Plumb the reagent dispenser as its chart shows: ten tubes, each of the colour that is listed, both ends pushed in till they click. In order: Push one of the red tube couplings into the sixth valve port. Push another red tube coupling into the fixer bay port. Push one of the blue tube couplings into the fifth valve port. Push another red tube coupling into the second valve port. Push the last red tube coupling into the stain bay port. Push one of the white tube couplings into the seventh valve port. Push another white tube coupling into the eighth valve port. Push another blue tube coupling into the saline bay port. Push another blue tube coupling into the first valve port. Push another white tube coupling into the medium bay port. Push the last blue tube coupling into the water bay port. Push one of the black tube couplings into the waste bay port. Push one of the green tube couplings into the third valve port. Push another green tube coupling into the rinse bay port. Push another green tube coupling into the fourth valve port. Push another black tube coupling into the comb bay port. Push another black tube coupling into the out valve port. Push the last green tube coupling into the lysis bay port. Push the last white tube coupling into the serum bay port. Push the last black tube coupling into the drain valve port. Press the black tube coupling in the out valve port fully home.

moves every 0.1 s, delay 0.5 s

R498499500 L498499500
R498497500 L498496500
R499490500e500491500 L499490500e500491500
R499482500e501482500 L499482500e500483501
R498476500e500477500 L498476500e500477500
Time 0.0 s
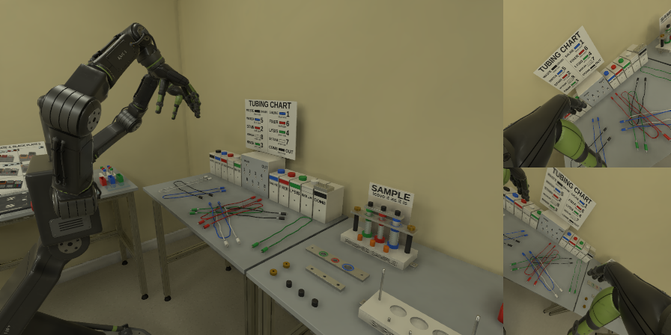C516 R438512477500600500583500556096t515488623i521606624m504606625r487607622l472604602e402507402 L424527570500600500417500444096t515512623i521394624m504394625r487393622l472396602e354533578

R498472500e499477503 L498473501e500476497
R498474500e499478503 L498475500e501477498
R498478500e500479501 L498478499e500480500
R498479500e501480500 L499479500e500480500
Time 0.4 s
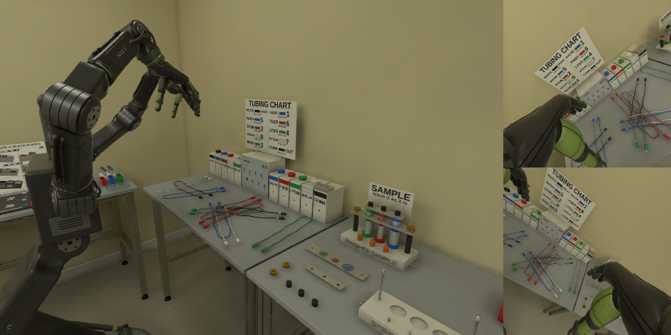C516 R438508477500600500583500556096t515488623i521606624m504606625r487607622l472604602e402503403 L424523570500600500417500444096t515512623i521394624m504394625r487393622l472396602e354528578

R498480500e501480500 L499479500e500480500
R499481500e501481499 L498481500e500482501
R498485500e501482497 L498486500e500485504
R498493500 L498493500
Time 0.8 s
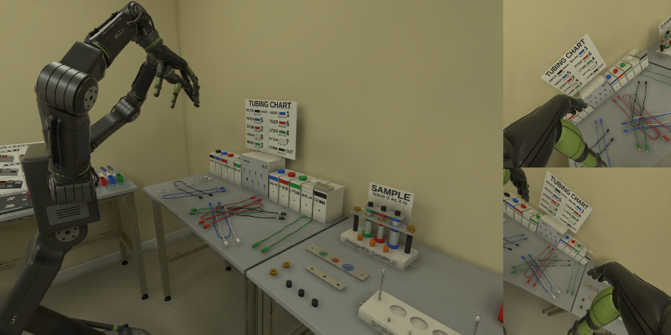C516 R438497477500600500583500556096t515488623i521606624m504606625r487607622l472604602e401493403 L424513570500600500417500444096t515512623i521394624m504394625r487393622l472396602e354518577

hold
hold
hold
hold
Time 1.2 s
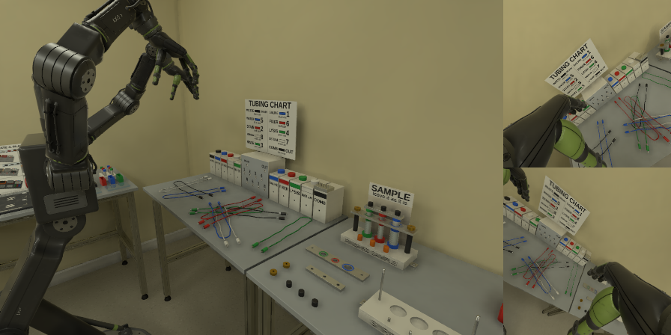C516 R438490477500600500583500556096t515488623i521606624m504606625r487607622l472604602e401485403 L424505570500600500417500444096t515512623i521394624m504394625r487393622l472396602e354510578

hold
Ri499500500m500493500r500499500
Ri497500500m500467494r500480501l501492504
Ri495500500m501445473r501448487l503463506
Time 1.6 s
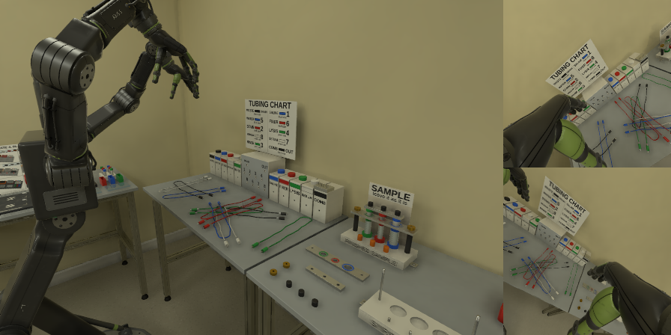C516 R438490477500600500583500556096t515488623i521606624m504606625r487607622l472604602e402485402 L424505570500600500417500444096t515512623i521394624m504394625r487393622l472396602e354510578

Ri495500500m502450457r502438457l507439486
Rm502474461r502460447l506448460
Rl504475456
Rm500498493r501499488l501496474
Rm500499495r500500498
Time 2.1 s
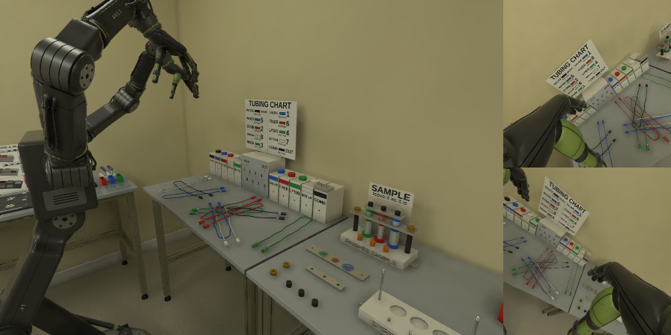C516 R438490477500600500583500556091t515488623i519606624m504583622r487593623l472599605e402485402 L424505570500600500417500444096t515512623i521394624m504394625r487393622l472396602e354510578

Rr500500498
Rr500500498l500500498
Rr500500498
R500500498501501500500r500500498l500500498
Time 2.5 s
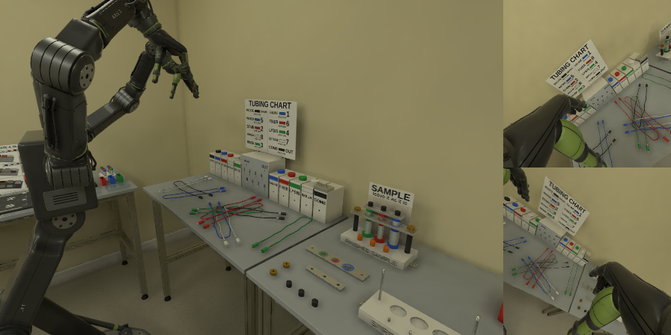C516 R438490477500600500583500556072t515488623i515605624m506544579r490541569l479538567e401485402 L424505570500600500417500444096t515512623i521394624m504394625r487393622l472396602e354510578

R502500495503502501500
R505501491505504503500
R508503487506506504500l500501499e501507488
R511505484508507505500e500509484
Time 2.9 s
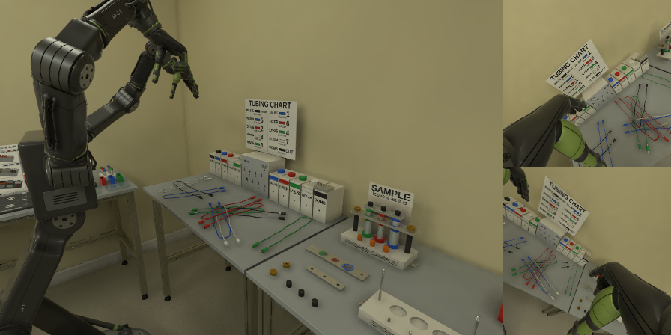C516 R438490477500600500583500556072t515488623i515605624m506543574r490540568l479539562e402485402 L424505570500600500417500444096t515512623i521394624m504394625r487393622l472396602e354510578

R513506481510508506500e502512481
R515509479511509507500e503516479
R517513478513510509500e504520478
R518516478515511511500e505523476
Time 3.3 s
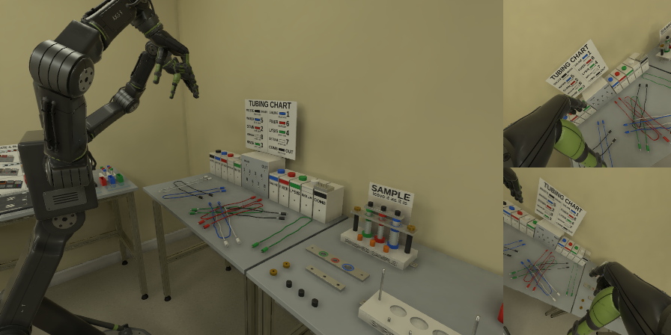C516 R441491474496600507586500551072t515488623i515605624m506543574r490540566l479539560e402487399 L424505570500600500417500444096t515512623i521394624m504394625r487393622l472396602e354510578

R518519478516512512500e506526476
R519523479517512514500e506530476
R519528482518511516500e508535477
R517532486518510518500e510538478
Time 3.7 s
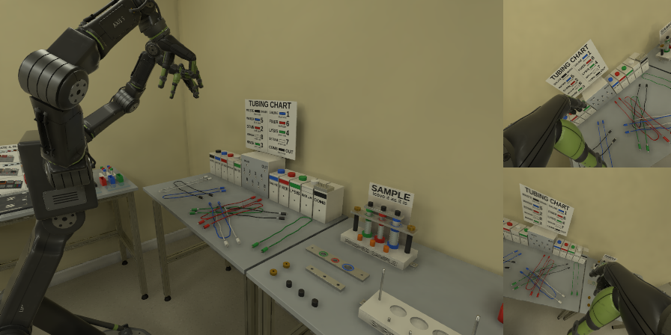C516 R448495466487596525592502539072t515488623i515605624m506543574r490540566l478539560e403494389 L424505570500600500417500444096t515512623i521394624m504394625r487393622l472396602e354510578

R516536491519509520500e512542481
R515539497519509522500e513546484
R514542504519508523500e515549489
R512544510518507525500e516550494
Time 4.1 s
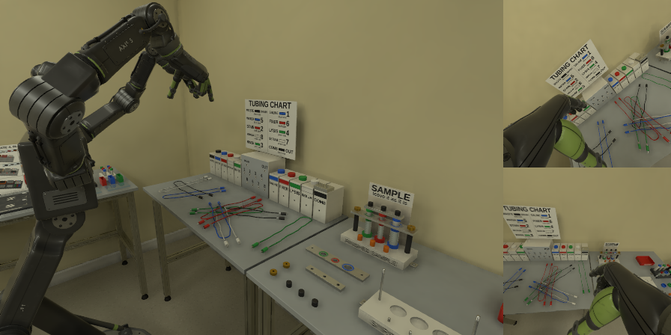C516 R456505458474582552596514525072t515488623i515605624m506543574r490540566l478539560e406508378 L424505570500600500417500444096t515512623i521394624m504394625r487393622l472396602e354510578

R510547517516506526500e517552499
R508550524513504526500e521552507
R505552531510502527500e524553513
R501554539506500527500e524551521
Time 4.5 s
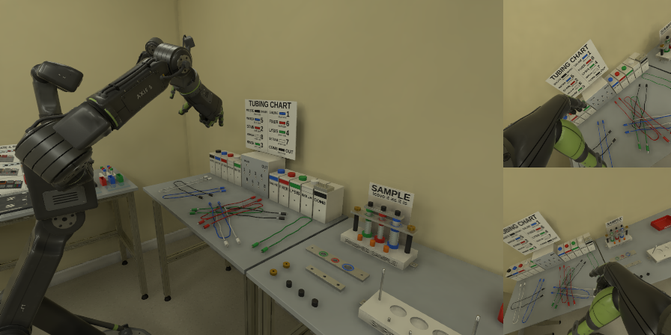C516 R463521457461552576590539520072t515488623i515605624m506543574r490540566l478539560e411528371 L424505570500600500417500444096t515512623i521394624m504394625r487393622l472396602e354510578

R496554547502498525500e525546528
R490555554498497523500e525542534
R484555559494496521500e525540541
R479555561490494518500e525533547
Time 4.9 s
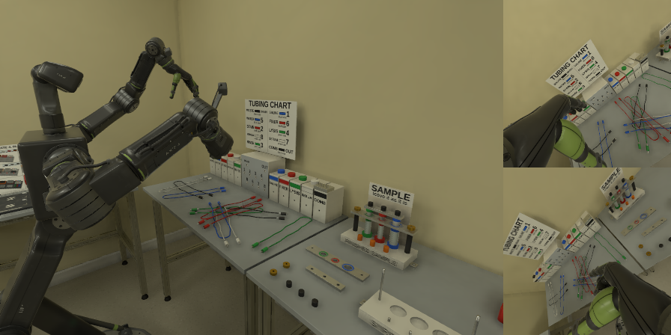C516 R467542467452517586570567526072t515488623i515605624m506543574r490540566l478539560e420551374 L424505570500600500417500444096t515512623i521394624m504394625r487393622l472396602e354510578

R475556561485493514500e524525552
R472557559480493509500e523517556
R471557554476492504500e520511558
R471555548474493499500e517506559
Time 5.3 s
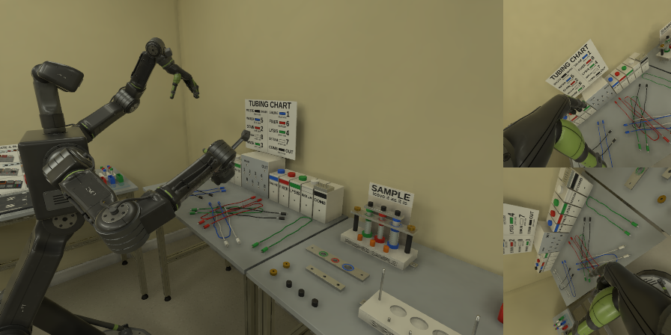C516 R464566490445499584540588527072t515488623i515605624m506543574r490540566l478539560e431570388 L424505570500600500417500444096t515512623i521394624m504394625r487393622l472396602e354510578

R473551542473494495500e514500559
R476546535473494490500e510495558
R481539528474495486500e507490557
R487532523475496482500e503487554
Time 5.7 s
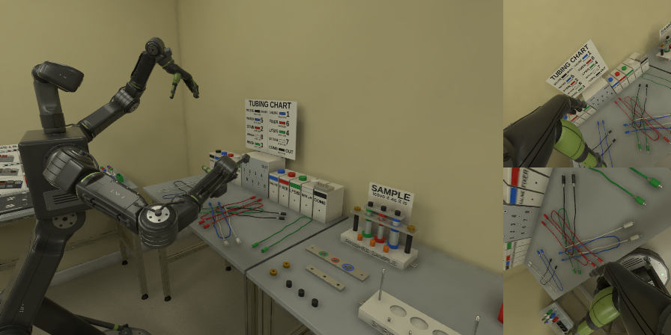C516 R451595518434516573524597500072t515488623i515605624m506543574r490540566l478539560e441578412 L424505570500600500417500444096t515512623i521394624m504394625r487393622l472396602e354510578

R493526519477497479500e500485552
R498519516480498478500e498481548
R503512514482499477500e495481544
R507505512485499475500e493481540
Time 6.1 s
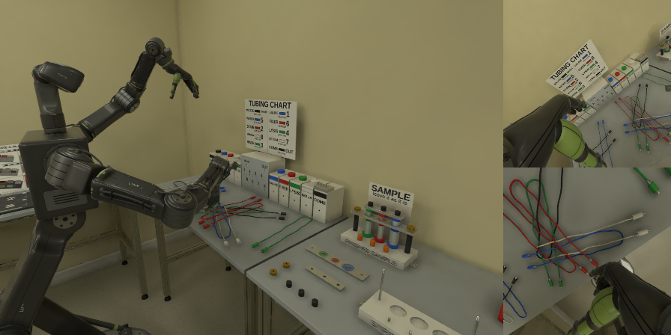C516 R443614531433548557537588470072t515488623i515605624m506543574r490540566l478539560e445576436 L424505570500600500417500444096t515512623i521394624m504394625r487393622l472396602e354510578

R510500511488500475500e491484537
R511495510490500477500e490485532
R511491509492500479500e490486528
R511488508494500480500e491484523
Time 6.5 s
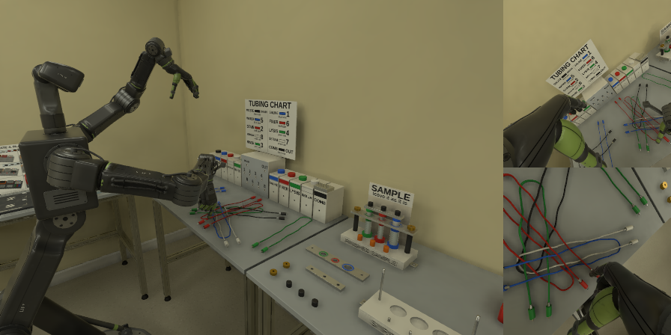C516 R443625537452581534562559448072t515488623i515605624m506543574r490540566l478539560e445569457 L424505570500600500417500444096t515512623i521394624m504394625r487393622l472396602e354510578

R510488507495500482500
R508489506497500485500
R506490504498501489500
R504492503499500492500
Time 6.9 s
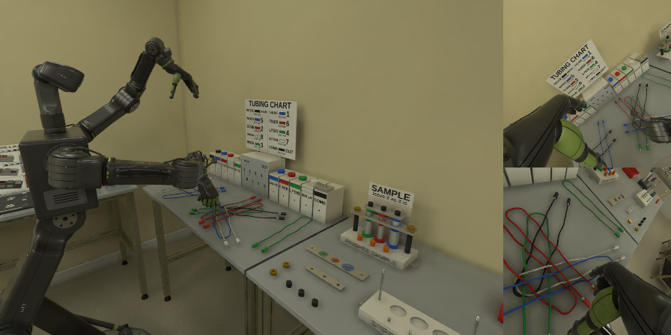C516 R449624542484597520577525441072t515488623i515605624m506543574r490540566l478539560e441562471 L424505570500600500417500444096t515512623i521394624m504394625r487393622l472396602e354510578

R503495501499500495500
hold
hold
hold
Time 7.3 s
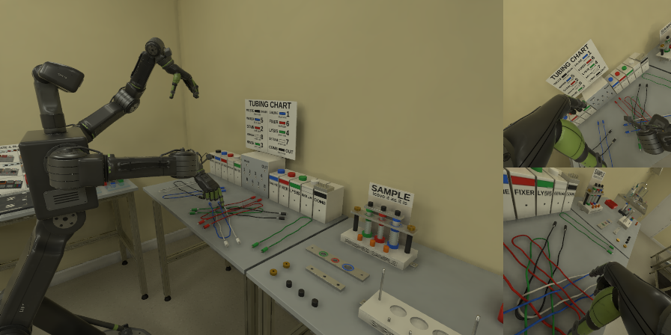C516 R454620544506599514580504440072t515488623i515605624m506543574r490540566l478539560e438558477 L424505570500600500417500444096t515512623i521394624m504394625r487393622l472396602e354510578

hold
hold
R498498498
hold
R499498498
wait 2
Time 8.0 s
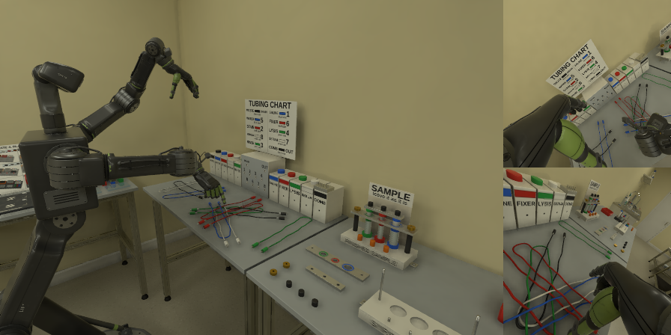C516 R455619545510599513580500440072t515488623i515605624m506543574r490540566l478539560e437557479 L424505570500600500417500444096t515512623i521394624m504394625r487393622l472396602e354510578

hold
hold
hold
hold
hold
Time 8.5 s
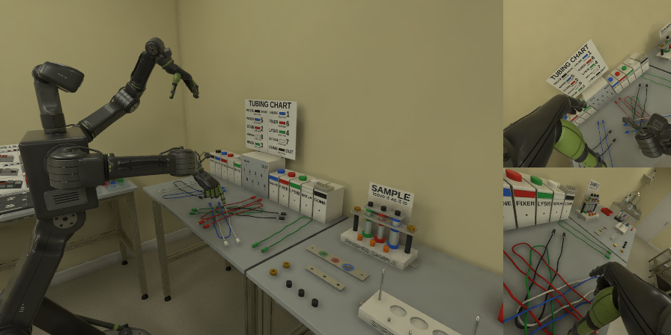C516 R455618545510599513580500440072t515488623i515605624m506543574r490540566l478539560e437557478 L424505570500600500417500444096t515512623i521394624m504394625r487393622l472396602e354510578

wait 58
R504499492501501499500t500502501i500496501
R510500483502502499500t500512502i500483499e509497486
R518501473503504498500t500512501i500483497
R524501465504507497500t500513501i500486491
R526501462505508496500i501487484
R526501462505508495500i501489487e513499466
R525501462504508495500t500500497i501490493
R525500462504509496500t500504493i501493499
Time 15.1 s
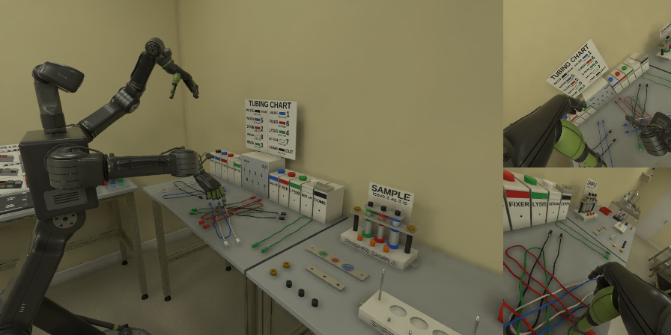C516 R459619538513598516578500438055t515496624i515589623m506543574r490540566l478539560e441556472 L424505570500600500417500444096t515512623i521394624m504394625r487393622l472396602e354510578

R524500463504509496500t501510485
R523499465503507496500t500511484
R517499474502505497500t500510488e503498479
R511499484501503498500t501509495e501498488
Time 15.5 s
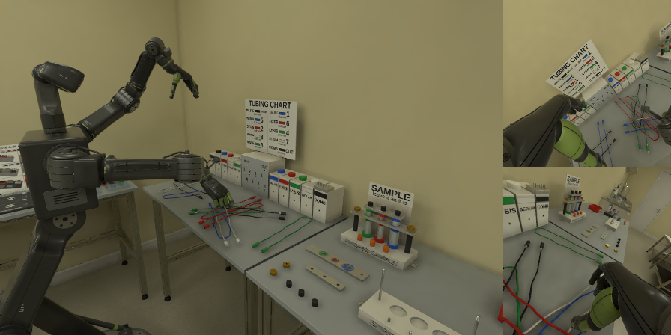C516 R471619522521596521570500429040t515504625i516575608m506543574r490540566l478539560e447556457 L424505570500600500417500444096t515512623i521394624m504394625r487393622l472396602e354510578

R505499493t500503500i500498499e500500496
Rt500503499i501493497m500500498r500500498l501500498e500500500
Rt500502499i500499500m500501500r500500501l501500500
Ri500500501m500500501r500500501
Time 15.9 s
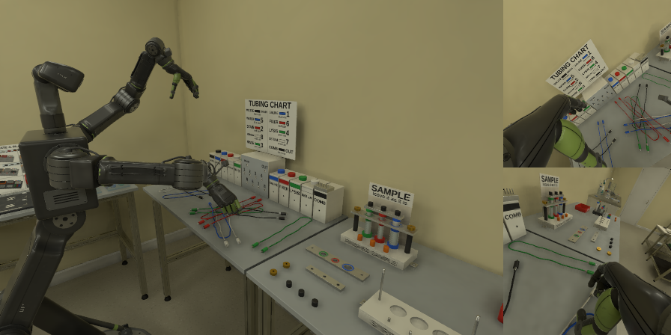C516 R481620508528593523562500422025t516517608i517570608m506543574r490540566l478539560e449557444 L424505570500600500417500444096t515512623i521394624m504394625r487393622l472396602e354510578

Rt501502500i500504501m500500501r500500501
Ri500502500
hold
R499498501
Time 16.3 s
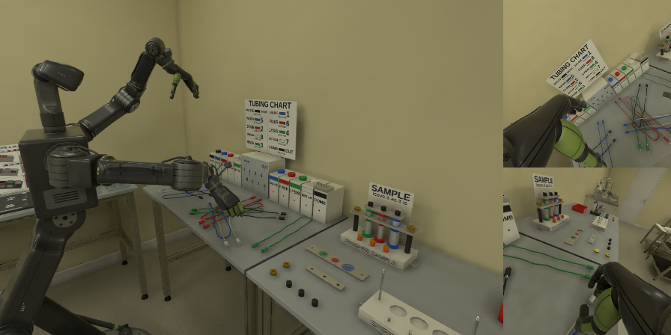C516 R483620506529593522561500421017t516522606i518566606m506543573r490540565l479539559e449556442 L424505570500600500417500444096t515512623i521394624m504394625r487393622l472396602e354510579

hold
hold
hold
B501502500
B506507501
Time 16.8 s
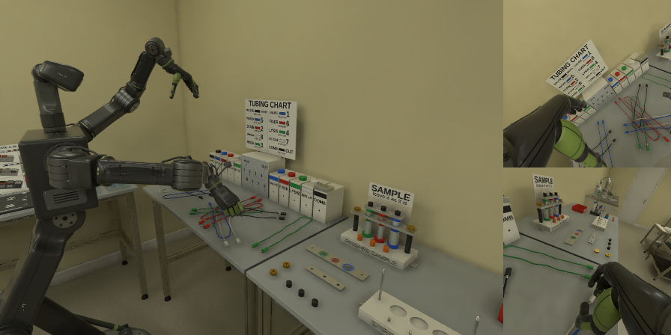C516 R483620506529593522561500421017t517524606i517569607m506544574r490540566l479539560e449556442 L424505570500600500417500444096t515512623i521394624m504394625r487393622l472396602e354510579

R498499500 B512515502
B518524503
B523532504
B528538505
B532543506
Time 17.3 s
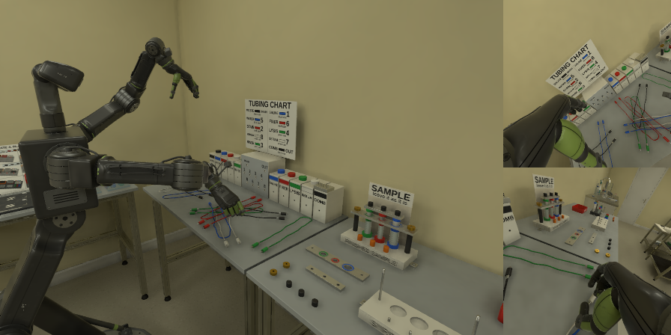C516 R483619507529593523561500421017t517524606i517569607m506544574r490540566l479539560e449556444 L424504570500600500417500444096t515512623i521394624m504394625r487393622l472396602e354510580

B536548506
B538552507
B539554507
B540555507
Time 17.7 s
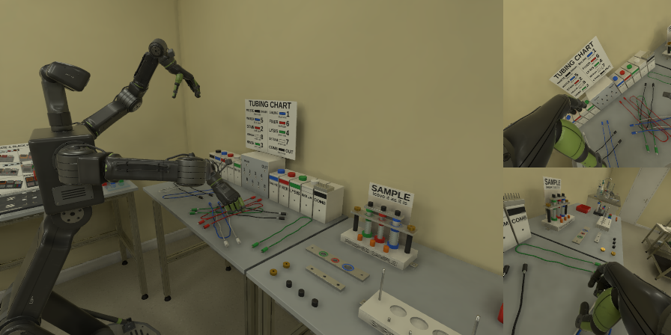C516 R483620523529593523562500422017t517525606i517569607m506544574r490540566l479539560e450556462 L424505586499600500418500443096t515512623i521394624m504394625r487393622l472396602e353510597

B540554507
B539552507
B537549506
B534545506
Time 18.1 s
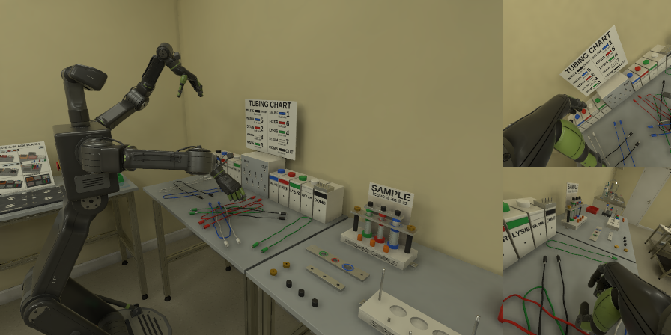C516 R483620552529593523564500423017t517525606i517569607m506544574r490540566l479539560e452556491 L423505614499600500419500442096t515512623i521394624m504394625r487393622l472396602e352510624

B530540505
B525534504
B520527504
R500499497501500500500 B514519503
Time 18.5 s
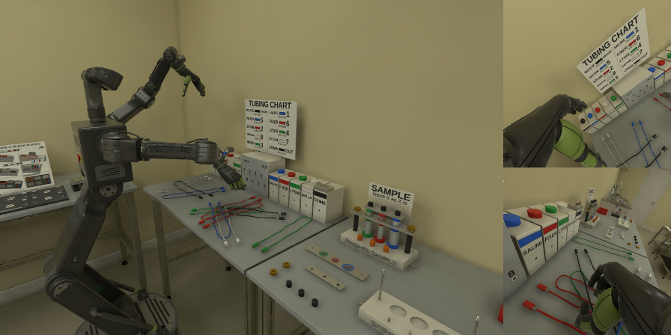C516 R482620585528593524565499424017t517524606i517569607m506543574r490540566l479539560e452556522 L420505645500600500420500440096t515512623i521394624m504394625r487393622l472396602e350510653

B508511501
hold
hold
hold
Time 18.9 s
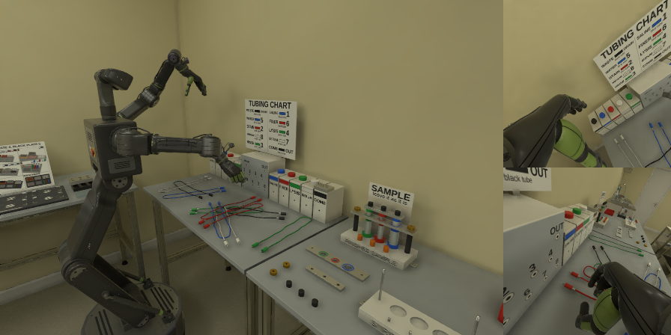C516 R482620608528593524566499425017t517524606i517569607m506543574r490540566l479539560e453556542 L419505668500600500421500439096t515512623i521394624m504394625r487393622l472396602e348510672

hold
hold
hold
hold
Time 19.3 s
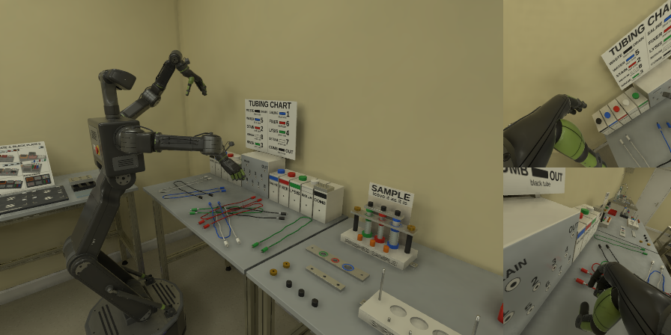C516 R481620613528593525567500425017t517524606i517569607m506543574r490540566l479539560e453556546 L418505672500600500421500438096t515512623i521394624m504394625r487393622l472396602e348509676

hold
hold
hold
R502501493501501499500
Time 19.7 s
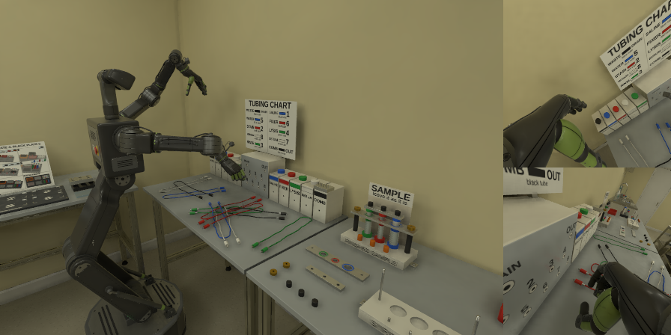C516 R482620613528593525567500425017t517524606i517569607m506543574r490540566l479539560e452556546 L418505672500600500421500438096t515512623i521394624m504394625r487393622l472396602e348510676

R507503486501502499500
R513508476502504498500
R518512471503506496500
R520520474502506496500
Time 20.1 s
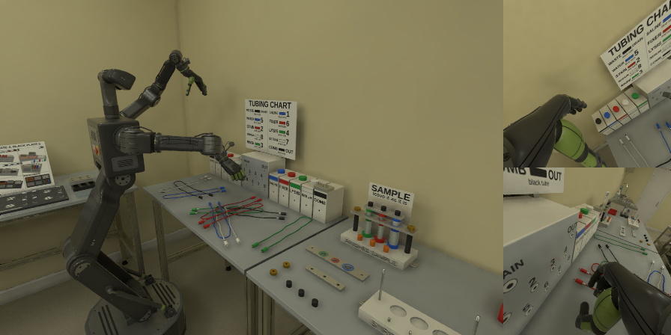C516 R481620613528593525567500425017t517524606i517569607m506543574r490540566l479539560e452556546 L418505672500600500421500438096t515512623i521394624m504394625r487393622l472396602e348510676

R518526482502504497500e499510494
R513523492
R507514500
R502506502
